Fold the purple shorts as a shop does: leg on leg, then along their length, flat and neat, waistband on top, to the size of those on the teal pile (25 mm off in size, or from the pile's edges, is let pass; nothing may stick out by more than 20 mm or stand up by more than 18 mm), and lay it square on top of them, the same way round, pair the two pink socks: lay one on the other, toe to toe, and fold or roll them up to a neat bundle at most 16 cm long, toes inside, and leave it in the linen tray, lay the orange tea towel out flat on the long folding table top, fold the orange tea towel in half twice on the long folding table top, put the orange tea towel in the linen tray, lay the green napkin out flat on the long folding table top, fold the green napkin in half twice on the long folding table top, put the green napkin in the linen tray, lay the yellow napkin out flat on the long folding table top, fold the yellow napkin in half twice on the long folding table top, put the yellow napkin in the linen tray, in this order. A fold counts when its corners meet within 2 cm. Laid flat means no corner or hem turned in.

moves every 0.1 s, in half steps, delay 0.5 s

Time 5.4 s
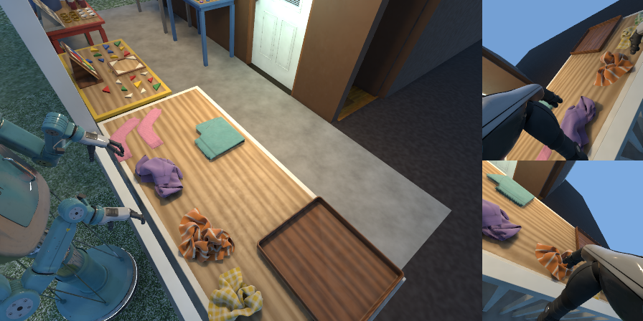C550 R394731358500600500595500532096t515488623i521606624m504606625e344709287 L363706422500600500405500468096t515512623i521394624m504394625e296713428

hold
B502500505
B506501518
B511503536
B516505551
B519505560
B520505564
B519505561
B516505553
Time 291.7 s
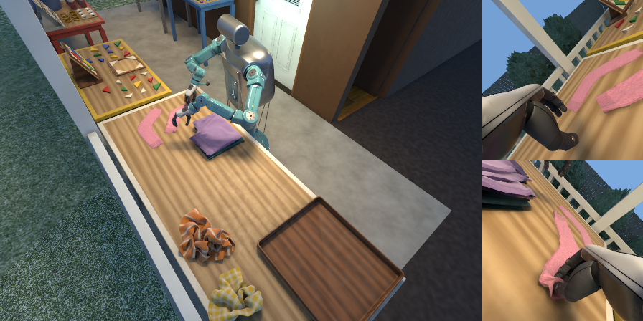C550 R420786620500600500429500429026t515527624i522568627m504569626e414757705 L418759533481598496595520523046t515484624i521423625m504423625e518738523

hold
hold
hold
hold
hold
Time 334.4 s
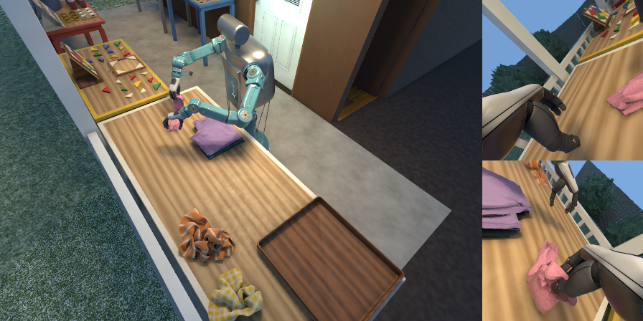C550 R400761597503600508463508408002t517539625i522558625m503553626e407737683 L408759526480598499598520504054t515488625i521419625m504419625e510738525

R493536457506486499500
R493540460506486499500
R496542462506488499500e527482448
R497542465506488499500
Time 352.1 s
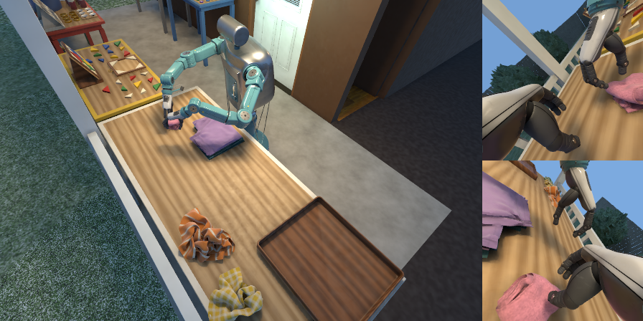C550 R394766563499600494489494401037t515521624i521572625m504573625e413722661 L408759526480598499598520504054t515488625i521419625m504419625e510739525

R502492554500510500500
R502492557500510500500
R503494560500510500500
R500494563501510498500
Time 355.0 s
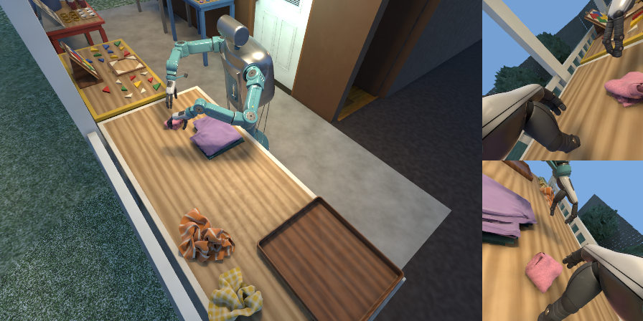C550 R396761584499600494486494401096t515489623i521606624m504606625e404721681 L416756524476597499597524504054t515488625i521419625m504419625e520737522

R504548468502494501500 L568484489501500506500
R501550478502494501500 L564486491
R498556489 L556488492
R498560496 L548492493500500500500
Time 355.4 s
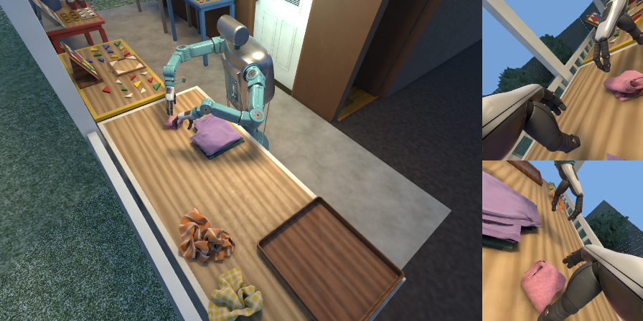C550 R397765574500600496495496400096t515488623i521606624m504606625e408723669 L425754521474596499596526504054t515488625i521419625m504419625e532733520

R498552499 L535494494
R498540499 L522496497
R501522498 L511498498
hold
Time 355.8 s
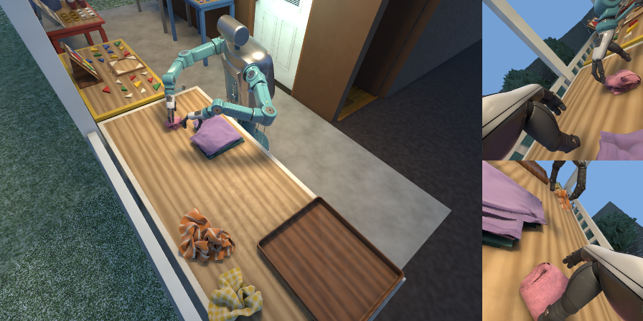C550 R398776568500600498500498400096t515488623i521606624m504606625e413728662 L439750519471596499596529505054t515488625i521419625m504419625e548724521

R500500500
hold
hold
hold
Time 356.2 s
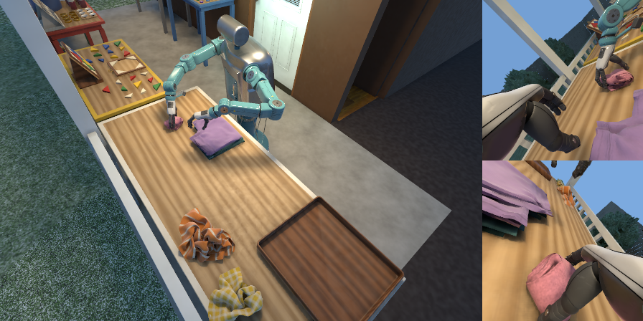C550 R398786568500600498500498400096t515488623i521606624m504606625e415733661 L445749518471596499595530505054t515488625i521419625m504419625e554717523

R502504501
R502508501
R502512501
R500512500
R500514500
R500512500
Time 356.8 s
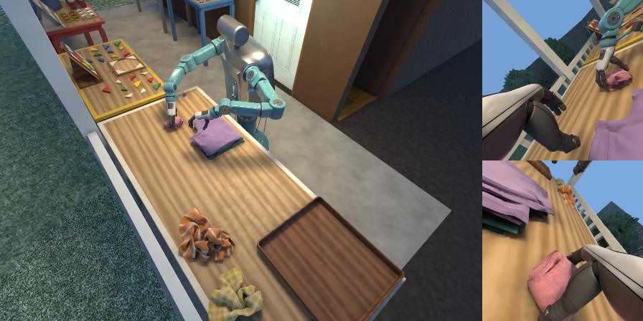C550 R398786567500600498500498400096t515488623i521606624m504606625e415733661 L446749518471596499595529505054t515488625i521419625m504419625e554717523

R500508500
R500500500
Rt501500500
hold
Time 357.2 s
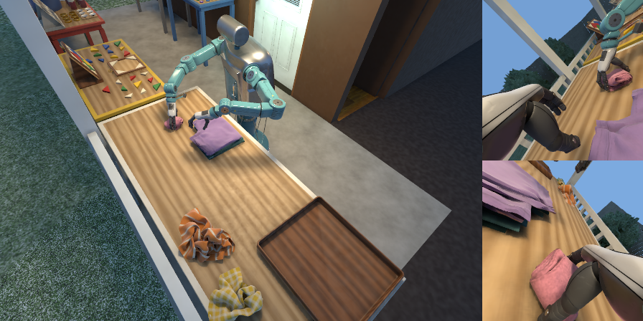C550 R398788568500600498500498400096t515488623i521606624m504606625e415734661 L446749518471596499595529505054t515488625i521419625m504419625e554717523

Rm501500500
hold
R500500500
hold
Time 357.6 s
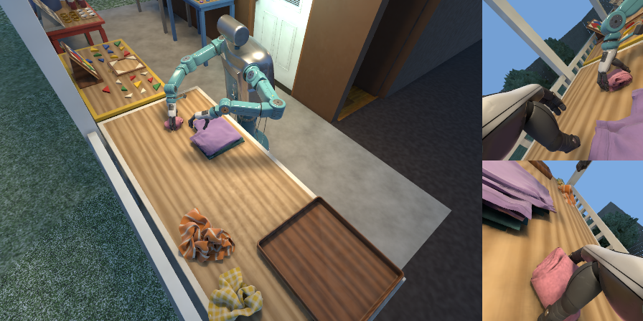C550 R398789568500600498500498400096t515488623i521606624m504606625e415734661 L446749518471596499595529505054t515488625i521419625m504419625e554717523

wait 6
Rm499500500
Rt500512502i500495501m499494500
Rt500517502i500489501m500489500
R500502500t499517501i500488501m500488500
Rt500513500i500488500m500488500
Rt500513500i500488500m500488500
Rt500515500i500489500m500488500
R500502500t500515500i500488500m500488500
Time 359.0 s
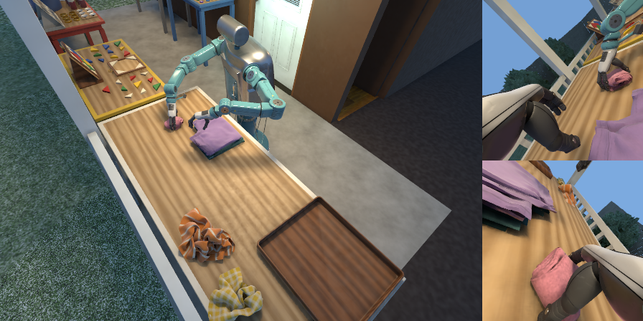C550 R398789568500600498500498400089t516496624i521600625m504601625e415734661 L446749518471596499595529505054t515488625i521419625m504419625e554717523

Rt500513500i500488500m500488500
Rt501500500i500499500m500499500
R500502500t501505500i500497500m500499500
Rt501511499i500494499m500497499
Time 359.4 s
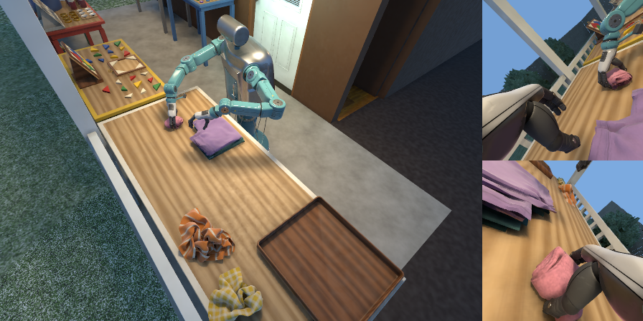C550 R398788568500600498500498400062t515508624i521585625m504585625e415734661 L446749518471596499595529505054t515488625i521419625m504419625e554717523

Rt501514498i500491499
Rt501513498i500492499m500495499
Rt500510498i500493499m500495500
Rt500508499i500494499m500495500
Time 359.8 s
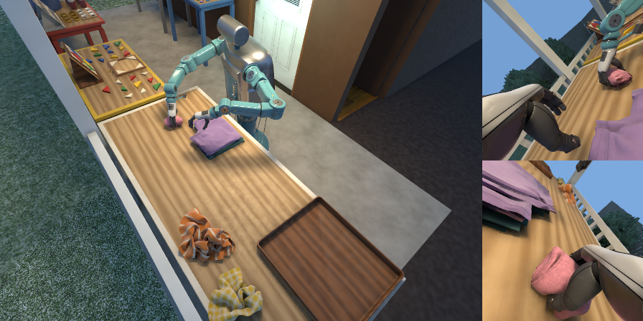C550 R398788568500600498500498400048t515516624i521578626m504578625e415734661 L446749518471596499595529505054t515488625i521419625m504419625e554717523

Rt500507499i500495499m500495500
Rt500504500
Rt500501500i500498500
Rt500499500
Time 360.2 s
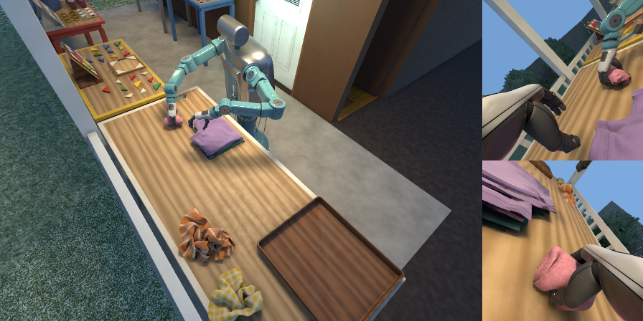C550 R398789568500600498500498400027t516528623i521569625m504572624e415734661 L446749518471596499595529505054t515488625i521419625m504419625e554717523

Rt500499500i500499500
Rt500499500i500500501
R500498500t500499501
R500486500t500498501m500500501
R500470500
R502454501500502500500t500501500m500499500
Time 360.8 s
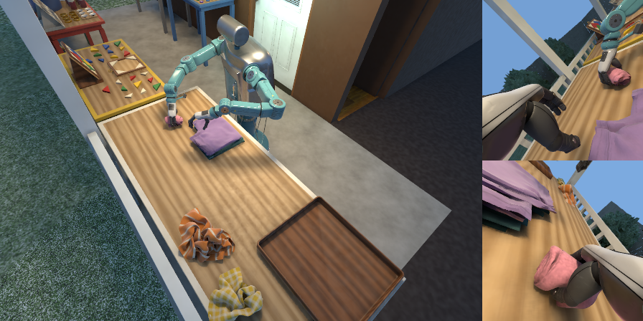C550 R398788568500600498500498400024t515529623i521566625m504568625e415734661 L446749518471596499595529505054t515488625i521419625m504419625e554717523

R502444504498504499500
R498440506498510499500
R498444509500516500500
R498446513500520500500
R496450522500522500500
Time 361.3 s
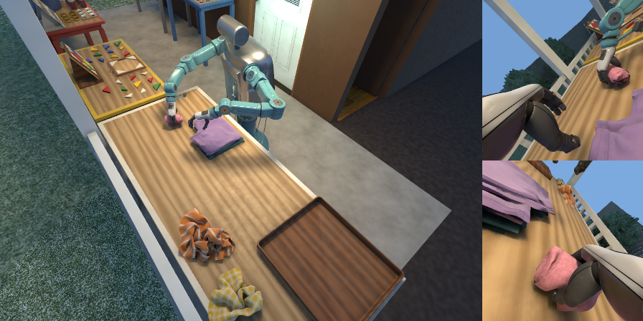C550 R398784568500600498499498400027t515526624i521567626m504568625e414732662 L446749518471596499595529505054t515488625i521419625m504419625e554717523

R493452530498524499500e478464536
R491452536498524499500
R490452540500524500500
R489452544500524500500
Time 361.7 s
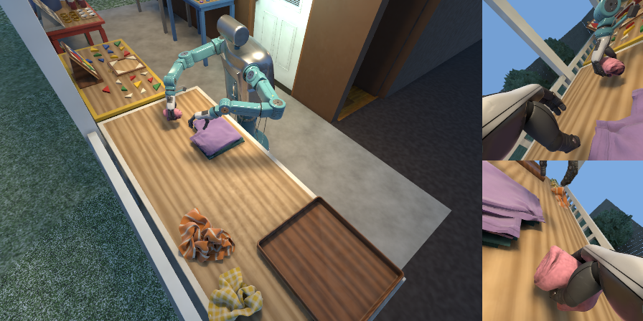C550 R398772569499600497491497400026t515526624i521567626m504567625e410726666 L446749518471596499595529505054t515488625i521419625m504419625e554717523

R488454549500524500500
R486456555500524500500
R483462560500526500500
R481466558498524499500
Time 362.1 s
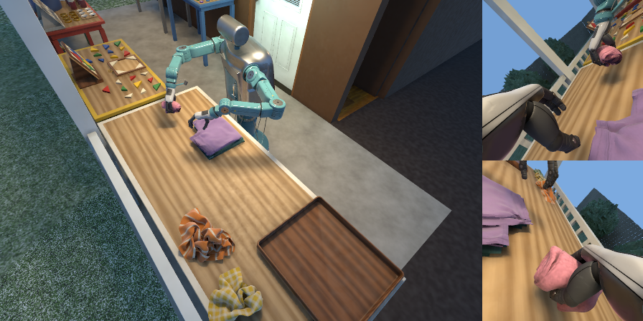C550 R396762576499600496474496404026t515526624i521567626m504567625e406719674 L446749518471596499595529505054t515488625i521419625m504419625e554717523

R485476549500518500500
R491482536500512500500
R496490519500508500500
hold
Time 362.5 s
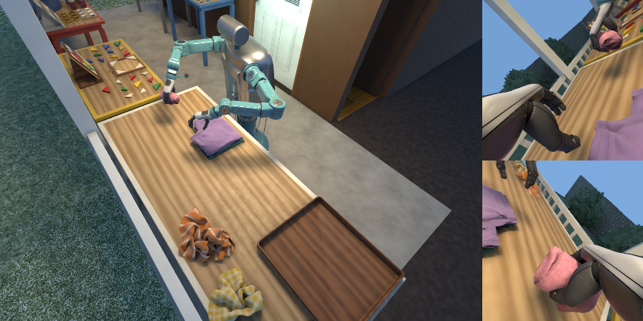C550 R394753586498600496457496410026t515526624i521567626m504567625e403714684 L446749518471596499595529505054t515488625i521419625m504419625e554717523

hold
hold
hold
hold
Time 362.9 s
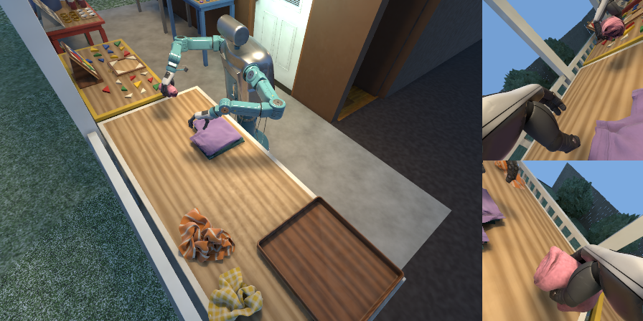C550 R391748596498600495446495416026t515526624i521567626m504567625e401712691 L446749518471596499595529505054t515488625i521419625m504419625e554717523

B500501500
B500502501
B500504502
B501505502
B501506502
B501508503
